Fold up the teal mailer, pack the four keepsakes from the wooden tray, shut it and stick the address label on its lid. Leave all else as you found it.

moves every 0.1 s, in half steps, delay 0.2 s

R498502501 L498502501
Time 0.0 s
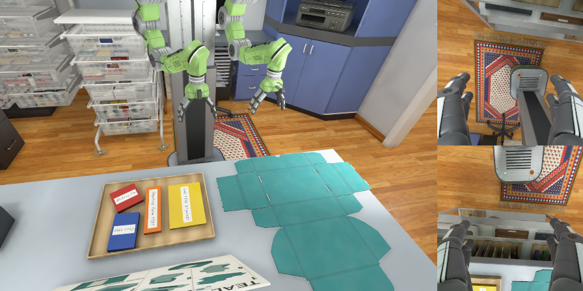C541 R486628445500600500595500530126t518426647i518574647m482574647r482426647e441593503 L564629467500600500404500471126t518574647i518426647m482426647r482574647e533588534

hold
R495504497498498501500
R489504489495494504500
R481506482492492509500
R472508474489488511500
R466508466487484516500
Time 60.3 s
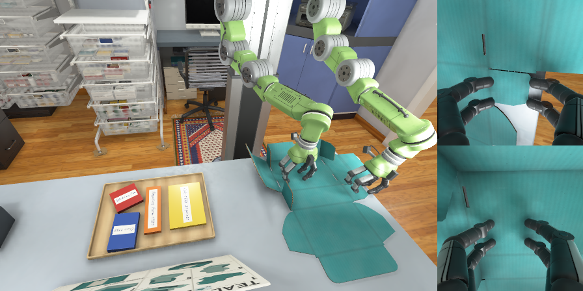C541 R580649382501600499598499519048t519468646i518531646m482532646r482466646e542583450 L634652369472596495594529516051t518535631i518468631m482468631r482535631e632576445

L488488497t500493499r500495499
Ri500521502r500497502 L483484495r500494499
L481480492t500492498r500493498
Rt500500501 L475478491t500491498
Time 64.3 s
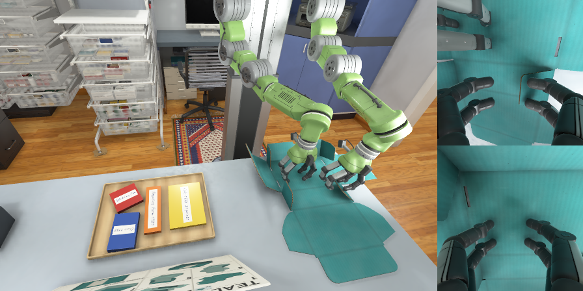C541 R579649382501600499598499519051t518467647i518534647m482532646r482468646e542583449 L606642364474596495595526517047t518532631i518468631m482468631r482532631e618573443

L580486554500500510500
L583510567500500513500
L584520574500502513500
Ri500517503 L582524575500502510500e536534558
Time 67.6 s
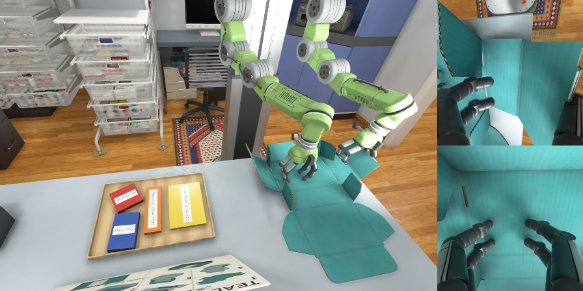C541 R580649382501600499598500519051t518465646i518532646m482531646r482465646e542583449 L634644397474597495595526516051t518535632i518468631m482468631r482536632e627586473

Ri500492500m500499500 L455458485t500502507i500495507m500496507r500503509
Rt500504500i500495501m500502501r500506500 L450466486t500501503i500495507m500495507r500504509
Rt500503500i500497501m500503501r500504500 L447474488t500498502i500497504m500496504r500504506
R496542508t500502500i500499501m500504501 L446484489t500496500i500498504m500497504r500503504
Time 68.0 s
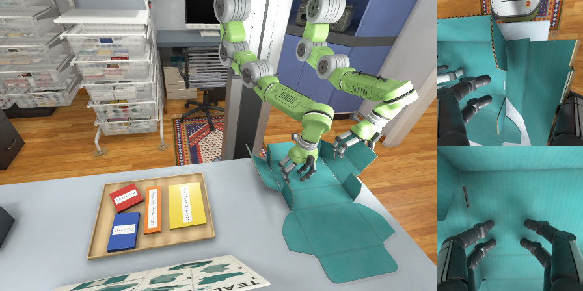C541 R579649382500600499598500519047t518467646i518531645m482525645r482468645e542583449 L627634395475597495595526517060t518538639i518462638m482462638r482539640e624581472

Rm500505501r500502500 L446488486t500497499i500498501m500498501r500501498
Ri500500502r500502501 L447494488t500497501i500496503m500497503r500502499
R497542510t500501501m500506501r500501501 L450498488t500507503i500492502m500492502r500508499
L483504495t500510504i500491502m500491502r500509501
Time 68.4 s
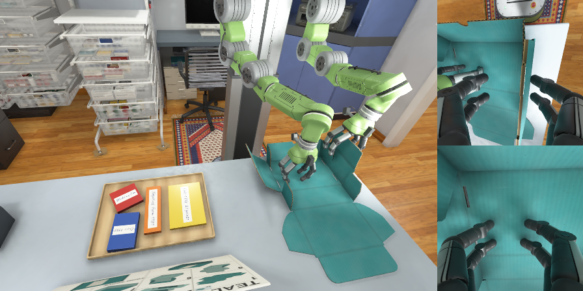C541 R579649382500600499598500518047t518467646i518531645m482525645r482468645e542583449 L615627393474597496595526517066t518539643i518457645m482456645r482544648e620578471

Ri500501502 L531510504t500511502r500507500
Rm500504501 L563520509t500509501
L570526508t500506501
Rr500501501 L569524507t500504501
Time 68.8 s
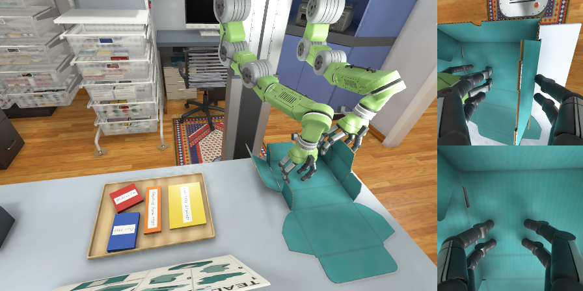C541 R579649382500600499598500519047t518467646i518530645m482528645r482468646e542583449 L612626392474597496595526517085t518549646i518448647m482448647r482552647e619577471

Rm500504501 L566514509t500500501
L560496511t500500499i500498500m500498500r500501500
L553472512t500499500
Rt500501500 L545446508t500504500i500495500m500495500r500505500
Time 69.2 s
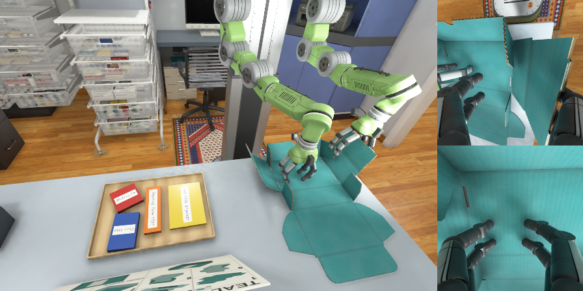C541 R580649382500600499598500519047t518467646i518530645m482528645r482467646e542583449 L626629394474596496595527516092t518555647i518447647m482447647r482553647e624578471

L537428504
L524444501
Rt500502500i500501501m500503501r500502500 L512478499
Rt500503500i500499501m500501501r500504500
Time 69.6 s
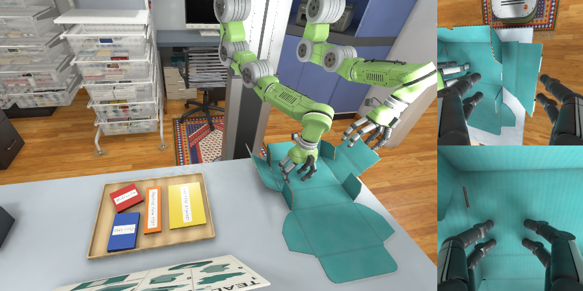C541 R580649382500600499598500519047t518466646i518530645m482528645r482467646e542583449 L636618397474596495595527516098t518557647i518443647m482443647r482557647e628572471

Rm500500501
Rt500504500i500498501r500505500
Lt500501500i500498500m500498500r500502500
Lt500506500i500494500m500494500r500506500
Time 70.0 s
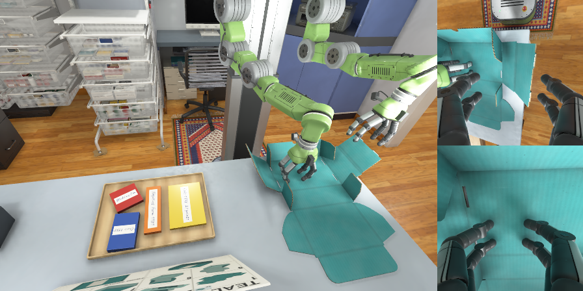C541 R580649382500600499598500519047t518466646i518530645m482528645r482467645e542583450 L637614397474596496595526517100t518558647i518442647m482442647r482558647e629569471

Lt500511500i500489500m500489500r500511500
Lt500512500i500487500m500487500r500513500
Li500490500m500490500r500510500
Lt500505500
Li500499500
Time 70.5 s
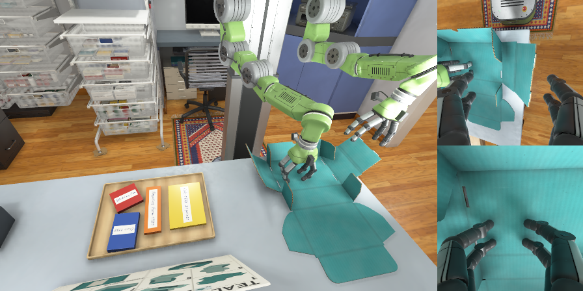C541 R580649382500600499598500519047t519466646i518530645m482528645r482467645e542583450 L637614397474596496595526517122t518569647i518431647m482431647r482569647e629569471

hold
Lt500499500i500501500m500501500r500499500
R496526508 L499506486500500497500t500495500i500505500m500505500r500495500
R496504508 L497504470501500494500t500494500m500506500r500494500
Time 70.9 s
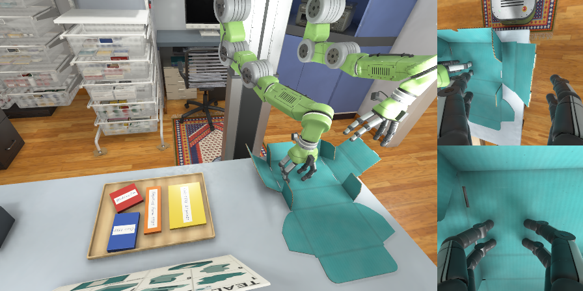C541 R580649382500600499598500519047t519466646i518530645m482528645r482467645e542583450 L637614397474596496595526517126t518574647i518427647m482426647r482574647e629569471

R497482510t500502501i500500501m500501501r500502501 L495502458502500493500t500491499i500509499m500509499r500494499
R499460508i500502501m500503501r500499501 L493500459501500494500t500498500i500504501m500504501r500496501
R505458509t500493501i500509501m500509501r500492501 L493496465499500493500t500503499i500499499m500499499r500500499
R510480515t500496500i500504500m500504500r500496500 L494498469498500491500t500499500i500502500m500502500r500496500
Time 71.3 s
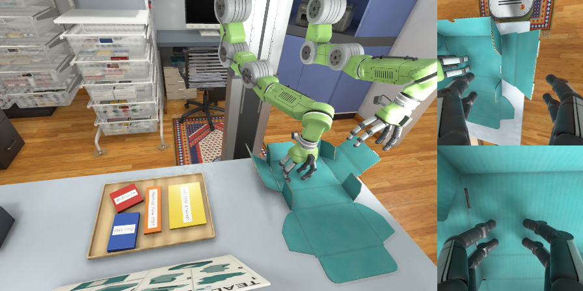C541 R580647382500600500598500519043t518469646i518529646m482529646r482471646e542583450 L637615390477597498596523517114t518565647i518435647m482435647r482567647e629569466

R514498517t500495500i500506500m500506500r500494500 L493500465499500493500t500491499i500509499m500509499r500490499
R516504513t500499500i500501500m500501500r500499500e506494498 L492500461499500493500t500488500i500511500m500511500r500488500e498496458
R516506510t500495500i500506500m500507500r500494500 L492500458501500492500t500490500i500510500m500511500r500488500
R514506512t500499500i500501500m500502500r500499500 L491502459501500492500t500493500i500511500m500511500r500488500
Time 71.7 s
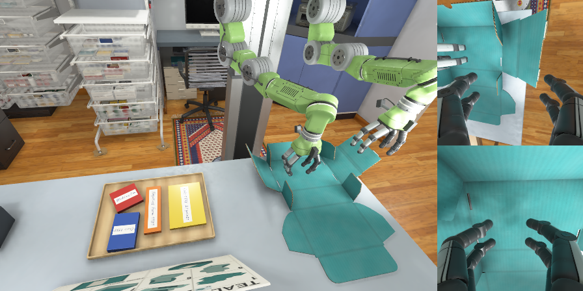C541 R582643385500600500598500519055t518464647i518535646m482535647r482465646e542581452 L636614382482598498597518517105t518561647i518440647m482440647r482559647e628566459

R514504514t500495500i500506500m500506500r500494500 L490504462499498493500t500495500i500511500m500511500r500488500
R512504516t500490500i500510500m500510500r500490500 L488508466499498493500t500495500i500511500m500511500r500489500
R508502514t500485500i500515500m500515500r500484500 L487512470498500491500t500493500i500511500m500511500r500488500
Rt500483500i500518500m500518500r500482500 L483516472498500491500t500492500i500511500m500511500r500494500
